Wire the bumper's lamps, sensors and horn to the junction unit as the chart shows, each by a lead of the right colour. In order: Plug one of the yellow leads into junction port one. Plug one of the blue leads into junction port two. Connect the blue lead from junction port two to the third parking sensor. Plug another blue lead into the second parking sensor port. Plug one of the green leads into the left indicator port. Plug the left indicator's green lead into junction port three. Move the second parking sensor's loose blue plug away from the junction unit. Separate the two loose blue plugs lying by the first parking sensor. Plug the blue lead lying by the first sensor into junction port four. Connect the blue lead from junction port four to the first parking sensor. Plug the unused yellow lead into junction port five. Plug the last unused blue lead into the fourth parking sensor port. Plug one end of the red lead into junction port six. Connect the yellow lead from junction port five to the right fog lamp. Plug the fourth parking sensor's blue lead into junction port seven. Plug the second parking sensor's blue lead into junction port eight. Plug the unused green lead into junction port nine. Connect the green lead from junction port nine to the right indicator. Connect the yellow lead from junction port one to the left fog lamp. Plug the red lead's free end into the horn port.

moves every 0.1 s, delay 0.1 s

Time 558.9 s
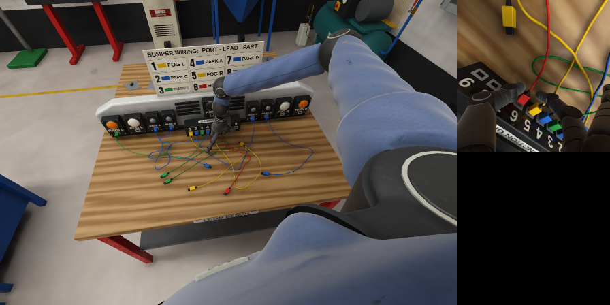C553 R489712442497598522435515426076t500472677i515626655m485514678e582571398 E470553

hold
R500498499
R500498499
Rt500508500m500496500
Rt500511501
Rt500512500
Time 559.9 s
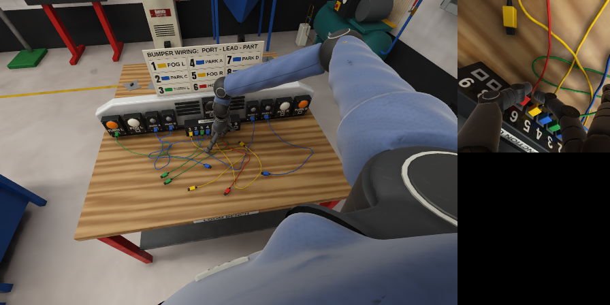C553 R489712442497597522435515425060t500486677i515626655m485511678e583571398 E470553

Rt500507498
Rt500502499
Rt500498500
Rt500497500
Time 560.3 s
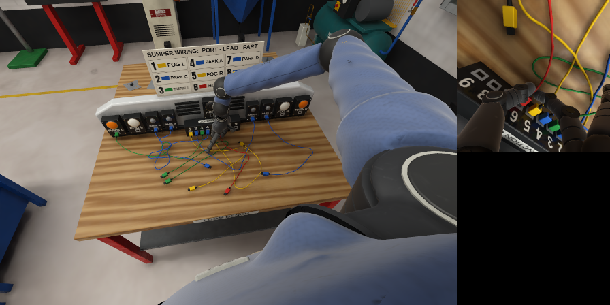C553 R489712442497597522435515425055t500491676i515626655m485511678e583571398 E470553

Rt500497501
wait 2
R500498499
R500499500
R499498501
R497496502
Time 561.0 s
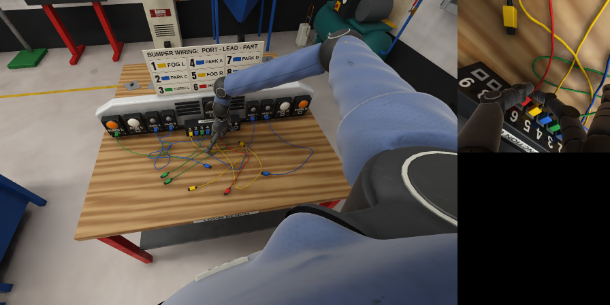C553 R489712442497597522435515425058t500488677i515626655m485511678e583571398 E470553

R495496508
R495497513
R496497512t500498500
Rt500494501m500497499
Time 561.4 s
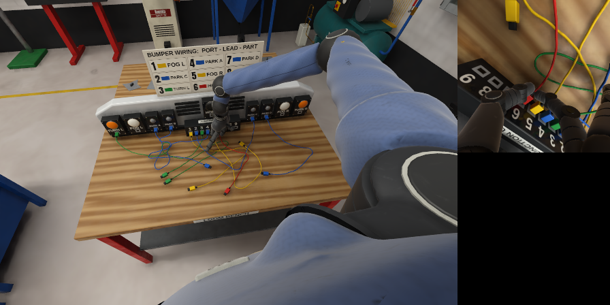C553 R488712445497598521435515425055t500491675i515626655m485512678e581571399 E470553

Rt500490503m500495499
Rt500487504m500493498
Rt500485506m500492498
R497497504t500484506m500492497
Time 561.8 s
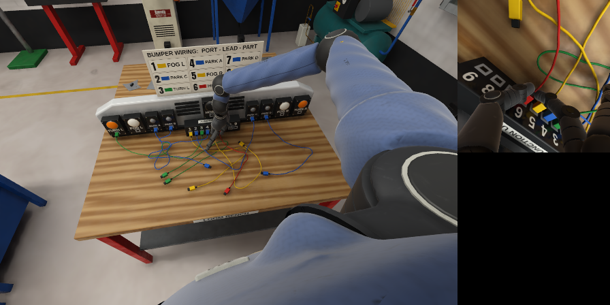C553 R488712446497598521435515425056t500490675i515626655m485511678e580572399 E470553

R498497498t500485506e499497501
R500497492t500486506
R502489489t500490504m500498498
R505479489500499500500t500504500m500503500
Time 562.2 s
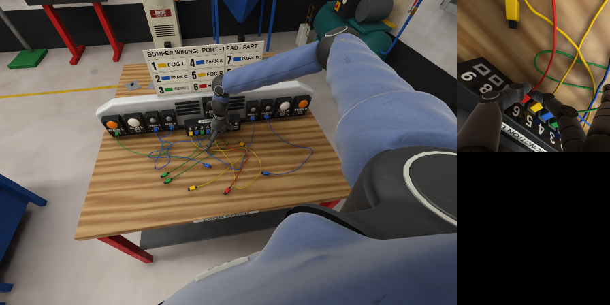C553 R488711444497597522435515426065t500479680i515626655m485506677e581570399 E470553

R516477488500495501500t500510496m500506501
R530483487500490502500t500511496m500505502
R543492487499486503500t500507497
R548499488499483503500
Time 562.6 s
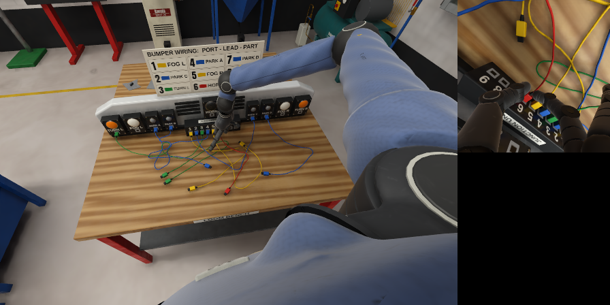C553 R495704439494597522440514421061t500484678i515626655m485510677e593565396 E470553

R547506489499483503500e550495478
R542510490499485503500t500501499e542498479
R532508492499489503500e531500483
R523506493499492502500
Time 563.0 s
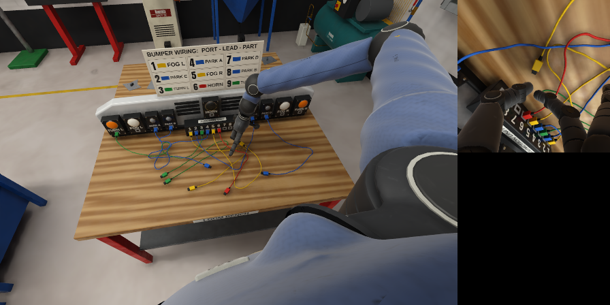C553 R513706435485597518460511409058t500488677i515626655m485511678e613563387 E470553

R512502495
hold
hold
hold
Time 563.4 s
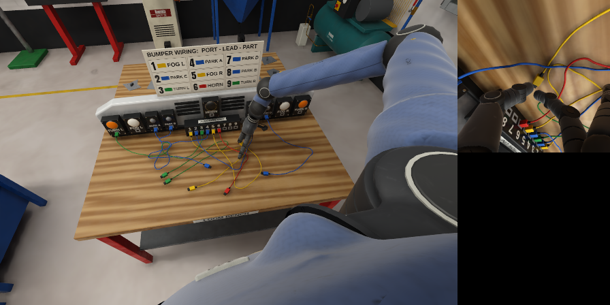C553 R520708434482597516467509406057t500488676i515626655m485511678e619563384 E470553

Rt500488500m500509500
hold
Rm500510500
Rt500496500m500506500
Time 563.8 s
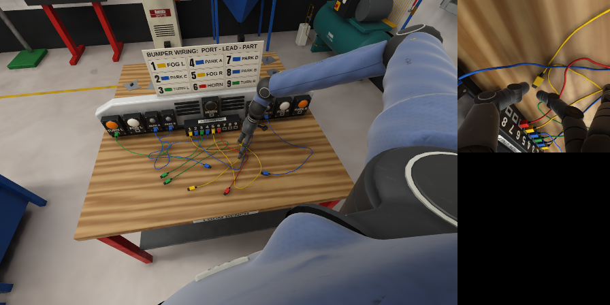C553 R520708434482597516466509406071t500479676i515626655m485518678e619563383 E470553

hold
hold
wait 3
R497507497501499500500
R495515495501498500500
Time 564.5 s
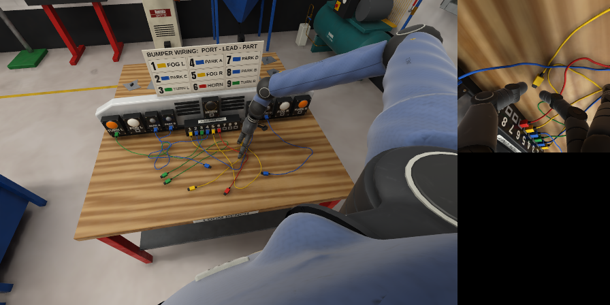C553 R520708434482597516466509406075t500477676i515626655m485522678e619563383 E470553

R497517495
R501513496
R504508494
R506503492
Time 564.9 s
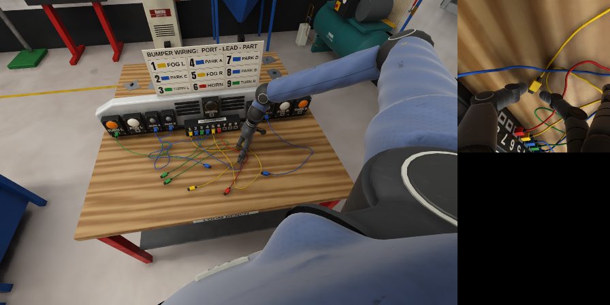C553 R519715432482597516468510406075t500476676i515626655m485522678e617566384 E470553

hold
hold
hold
hold
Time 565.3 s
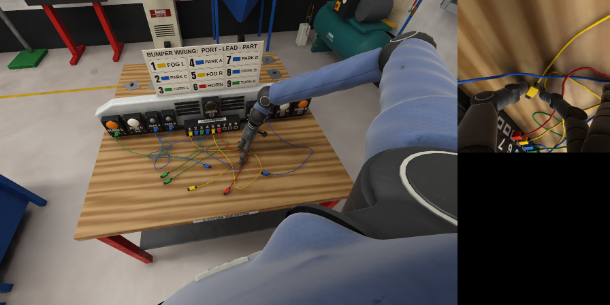C553 R520716431482597516468510406075t500476676i515626655m485522678e618567384 E470553

R500499498
hold
Rm500501501
hold
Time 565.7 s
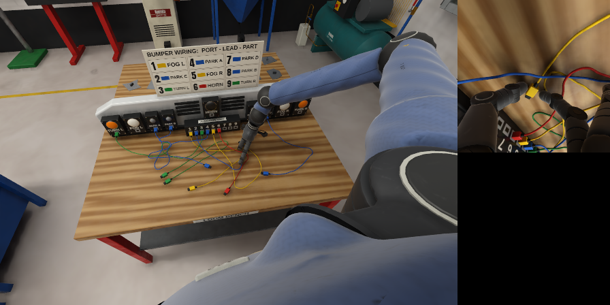C553 R521716431482597516468510406075t500476676i515626655m485522677e619567383 E470553

hold
Rt500508500m500491500
R500499498m500492501
Rt500506500
Rt500504500m500491500
